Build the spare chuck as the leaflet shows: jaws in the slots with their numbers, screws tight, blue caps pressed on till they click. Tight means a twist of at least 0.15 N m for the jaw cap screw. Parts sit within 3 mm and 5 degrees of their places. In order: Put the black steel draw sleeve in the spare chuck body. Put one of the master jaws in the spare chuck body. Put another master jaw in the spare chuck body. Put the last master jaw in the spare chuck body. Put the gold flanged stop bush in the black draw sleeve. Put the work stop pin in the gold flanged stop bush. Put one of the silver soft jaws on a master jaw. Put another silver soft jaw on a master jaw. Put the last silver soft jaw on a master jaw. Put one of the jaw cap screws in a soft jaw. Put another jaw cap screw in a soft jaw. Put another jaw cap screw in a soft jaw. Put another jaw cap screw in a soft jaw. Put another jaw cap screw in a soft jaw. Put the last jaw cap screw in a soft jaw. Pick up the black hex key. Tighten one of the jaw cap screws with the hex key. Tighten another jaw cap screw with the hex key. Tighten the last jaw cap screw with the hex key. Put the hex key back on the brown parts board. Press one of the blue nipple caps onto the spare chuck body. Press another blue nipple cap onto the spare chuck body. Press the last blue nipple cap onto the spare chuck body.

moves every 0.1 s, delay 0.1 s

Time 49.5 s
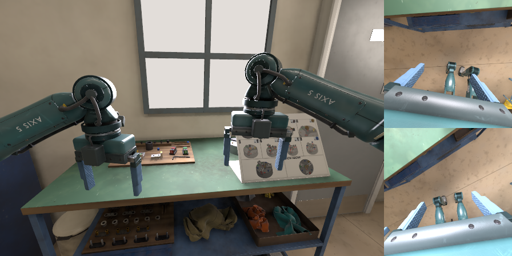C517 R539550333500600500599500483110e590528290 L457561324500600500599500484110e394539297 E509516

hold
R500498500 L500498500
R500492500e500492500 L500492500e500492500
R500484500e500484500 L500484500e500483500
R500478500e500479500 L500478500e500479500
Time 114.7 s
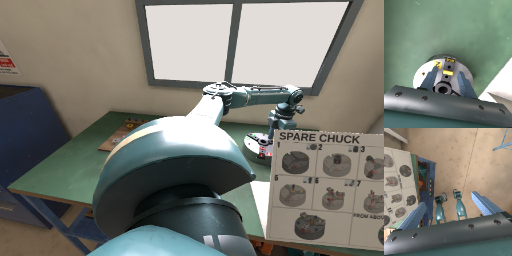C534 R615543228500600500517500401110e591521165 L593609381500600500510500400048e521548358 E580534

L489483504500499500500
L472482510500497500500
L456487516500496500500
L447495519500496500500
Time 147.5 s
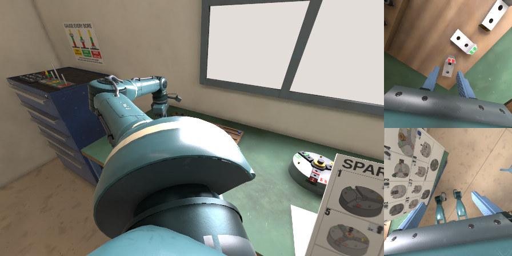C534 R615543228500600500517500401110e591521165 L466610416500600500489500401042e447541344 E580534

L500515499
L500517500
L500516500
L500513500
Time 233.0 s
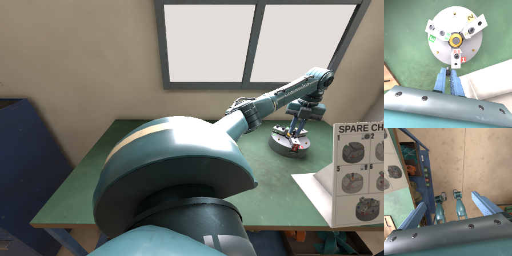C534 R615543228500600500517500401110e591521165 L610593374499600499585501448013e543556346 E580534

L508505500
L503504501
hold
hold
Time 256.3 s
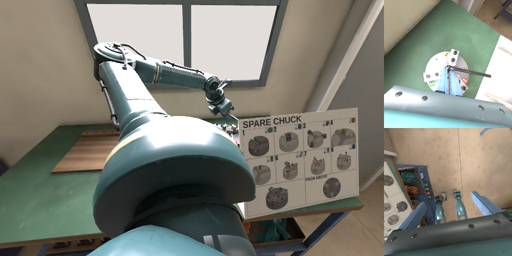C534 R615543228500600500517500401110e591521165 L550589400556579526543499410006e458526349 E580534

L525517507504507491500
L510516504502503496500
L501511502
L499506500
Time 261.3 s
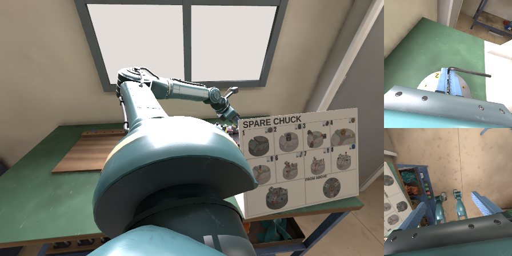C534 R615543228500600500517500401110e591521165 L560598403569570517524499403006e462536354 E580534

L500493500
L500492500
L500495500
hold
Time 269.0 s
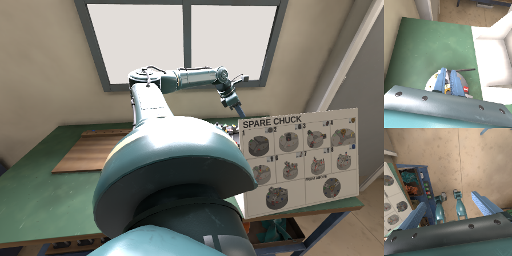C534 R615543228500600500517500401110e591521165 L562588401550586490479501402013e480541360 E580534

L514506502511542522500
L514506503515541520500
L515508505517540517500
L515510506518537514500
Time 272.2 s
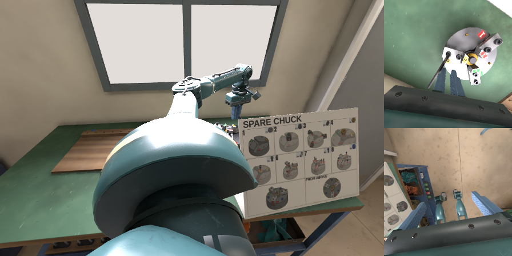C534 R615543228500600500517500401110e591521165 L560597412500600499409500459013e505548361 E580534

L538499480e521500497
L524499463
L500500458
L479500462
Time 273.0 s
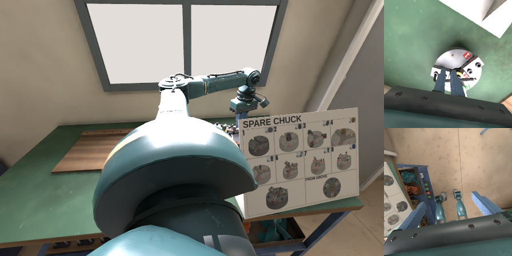C534 R615543228500600500517500401110e591521165 L554597398501600500409501459013e487543362 E580534

L501500543
L521500538
L536501519
L544501499
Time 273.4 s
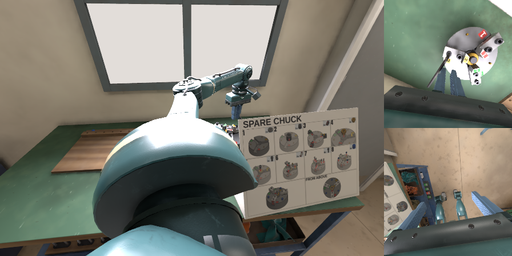C534 R615543228500600500517500401110e591521165 L560597413500600499409500459013e505548361 E580534

L538500479
L524499463
L500499458
L478500462
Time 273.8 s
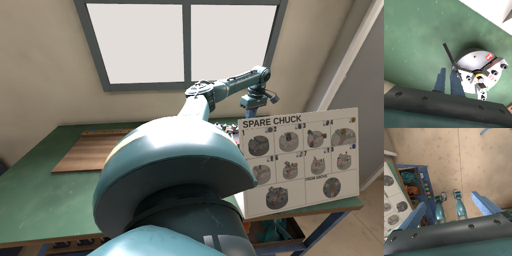C534 R615543228500600500517500401110e591521165 L570597399500600500409500459013e504549362 E580534

L462500479
L455500499
L464500522
L479500539
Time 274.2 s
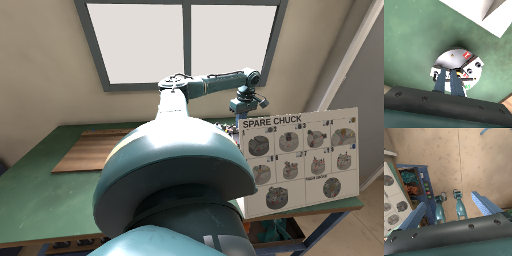C534 R615543228500600500517500401110e591521165 L554597398501600500409501459013e487543362 E580534

L502501543
L521501537e551514502
L536501519e556509498
L544499499e548505495
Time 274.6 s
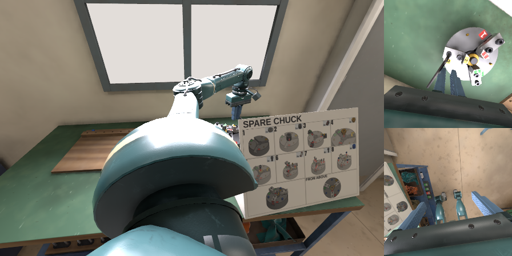C534 R615543228500600500517500401110e591521165 L560598413501600499409500459013e505548361 E580534

L537499478e519503497
L524500463e491502501
L507500464e479498504
L497500474e479496503
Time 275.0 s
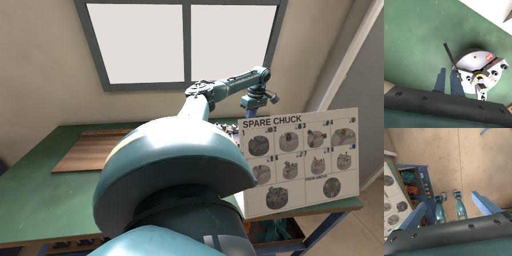C534 R615543228500600500517500401110e591521165 L571598400500600500409500459013e506548361 E580534

L495500486e485499501
Le494501500
L499500499
hold
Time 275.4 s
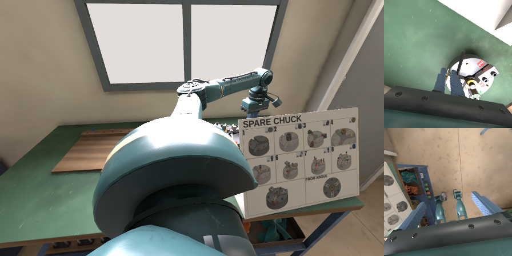C534 R615543228500600500517500401110e591521165 L570598397500600500409500459013e502548362 E580534

L500499500500500500505
L500494504
L500487508
L493486509
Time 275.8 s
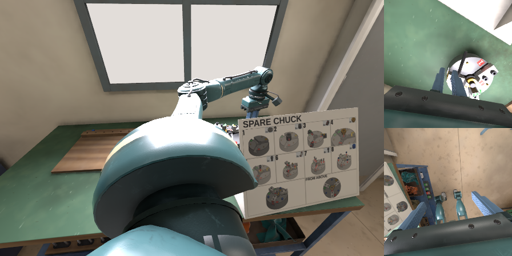C534 R615543228500600500517500401110e591521165 L570595398500600500409500459018e504548362 E580534

L484491508
L481496507
L484501506
L491509504
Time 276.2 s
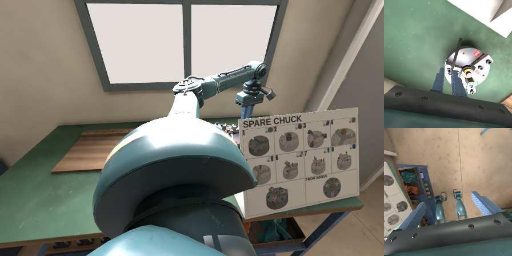C534 R615543228500600500517500401110e591521165 L563593402500600500409500459018e499546362 E580534

L497517501
L500514500
hold
hold
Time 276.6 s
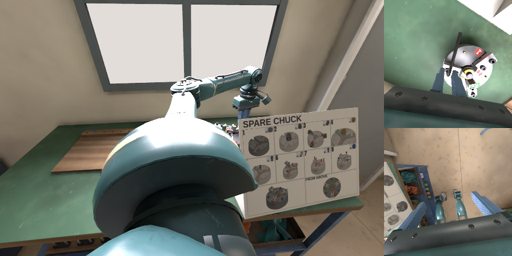C534 R615543228500600500517500401110e591521165 L562598402500600500409500459018e498547362 E580534

L500500500500500500483
hold
hold
hold
L500500500500501500500
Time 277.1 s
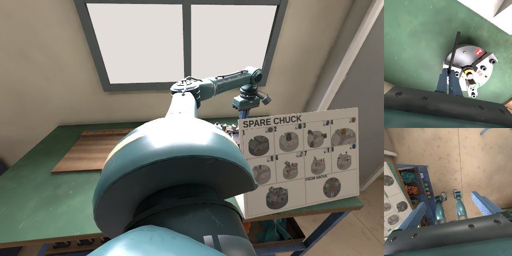C534 R615543228500600500517500401110e591521165 L562598402500600500409500459006e498547362 E580534

L499500500500510501500
L499500500500520501500
L498500500500525500500
L498500500501527500500
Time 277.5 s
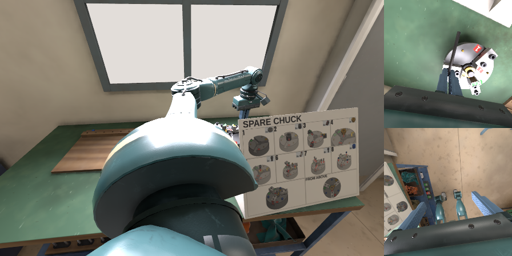C534 R615543228500600500517500401110e591521165 L562598402500600499403500478006e498547362 E580534

L499500501501527500500
L499500501501527500500
L499500501501528500500
L499500501501528500500
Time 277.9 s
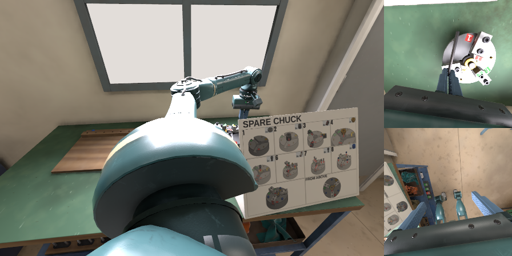C534 R615543228500600500517500401110e591521165 L561598402500600499403500522006e497547362 E580534

L500500501501519500500
hold
L500500501501504499500
hold
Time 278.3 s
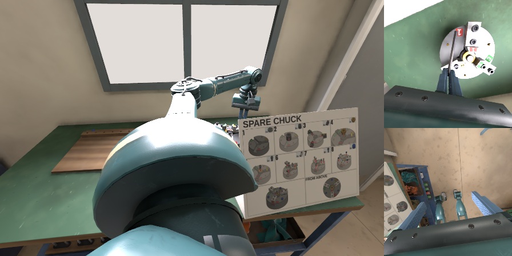C534 R615543228500600500517500401110e591521165 L561598402499600499407499537006e498547362 E580534

hold
L500500501501510499500
L500500501501518499500
L500500501501521499500
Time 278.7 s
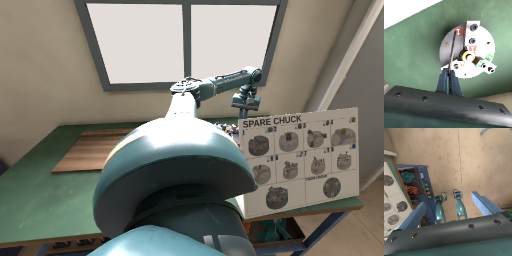C534 R615543228500600500517500401110e591521165 L561598402499600499411500545006e497547362 E580534

L499500501501520499500
L499500500500514499500
hold
hold
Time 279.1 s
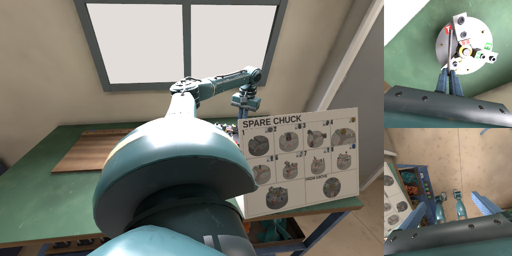C534 R615543228500600500517500401110e591521165 L561597402500600500422500563008e497547362 E580534

L499500500500490500500
L500501500500479500500
L500500500499483499500
L499499499499491500500
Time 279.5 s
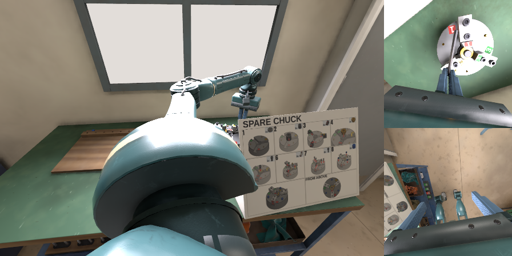C534 R615543228500600500517500401110e591521165 L561597402500600500412500548006e497547362 E580534

L499493499500494500500
L499487499500491500500
L498489499500476500500
L497495499500460500500
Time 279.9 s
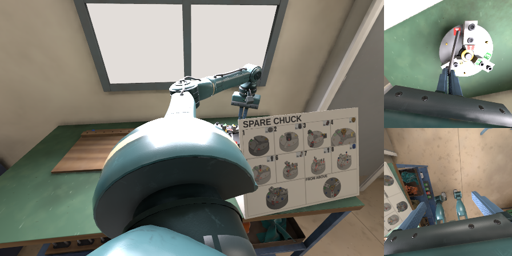C534 R615543228500600500517500401110e591521165 L560594402500600500406500533006e497547362 E580534

L496498499499453500500
L496498499499452500500
L496498499499453500500
L496499499500452500500
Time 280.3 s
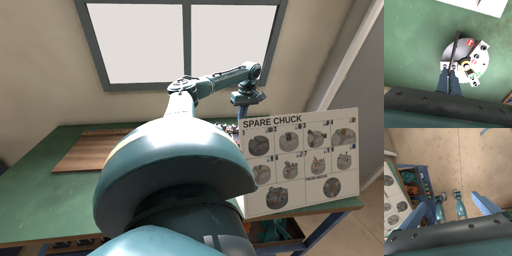C534 R615543228500600500517500401110e591521165 L559593402500600500406500465006e495546362 E580534

L496499499500452500500
L497498499499453500500
L497498499499454500500
L496499499499458500500
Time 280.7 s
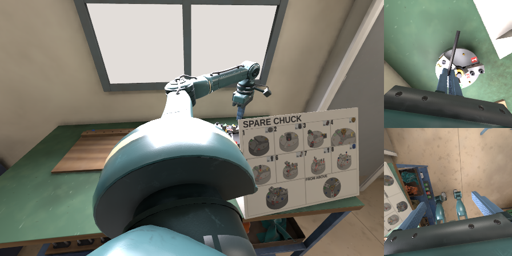C534 R615543228500600500517500401110e591521165 L557592401500600500453500412006e493546362 E580534

L497499499500470500500
L499499499500482500500
L500501500500491500500
L500501500
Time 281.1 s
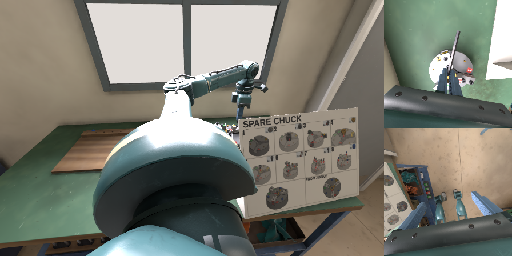C534 R615543228500600500517500401110e591521165 L556592401500600500491500400006e492545362 E580534

hold
hold
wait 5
L499501499500501500500
L497502499500503500500
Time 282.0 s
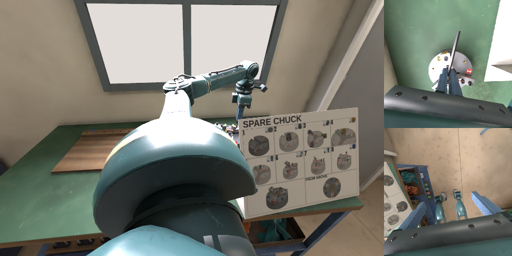C534 R615543228500600500517500401110e591521165 L556592401500600500492500400006e492545362 E580534

L497503499
L499504500
L501504500
L501504500
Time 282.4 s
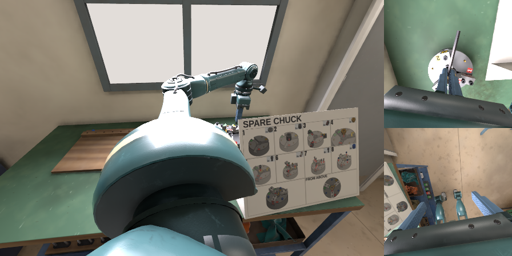C534 R615543228500600500517500401110e591521165 L555594401499600500489500401006e491545362 E580534

L501503500
L501503500
L501504500
L500504500
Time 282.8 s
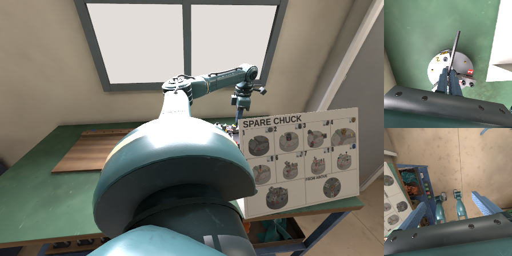C534 R615543228500600500517500401110e591521165 L556595401500600500489500401006e491545362 E580534

L500503500
hold
hold
L500500500500500500514
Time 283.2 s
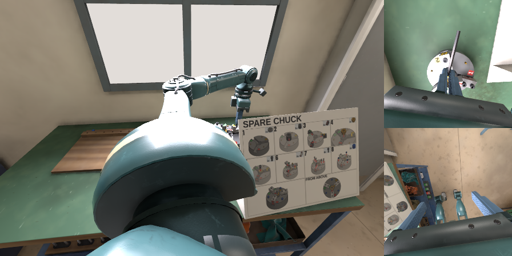C534 R615543228500600500517500401110e591521165 L556596401500600500490500401006e491545362 E580534

L500500500500500500507
hold
hold
L498500500500498500500
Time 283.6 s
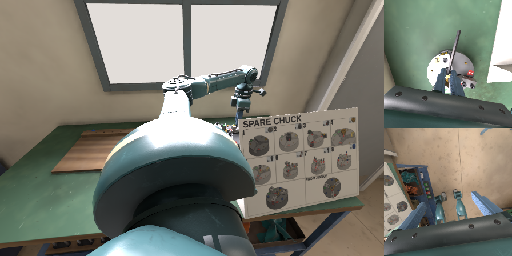C534 R615543228500600500517500401110e591521165 L556596401500600500489500401013e491545362 E580534

L488499500500491499500
L479499502500485499500
L478499512500488500500
L486500523
